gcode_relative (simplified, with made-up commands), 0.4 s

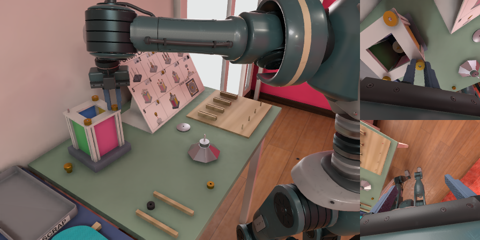R 357 -215 383, 0 0 -100, 0 -100 0, 110. L 307 586 175, 0 0 -100, 1 -100 0, 20. Base. Camera -458 493 614, 82 -12 -55, -15 -99 0

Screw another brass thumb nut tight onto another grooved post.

T2 G91 G1 X0.1 Y-0.3 Z-0.1 A-0.5 B-0.2 C-39.4 S11.6
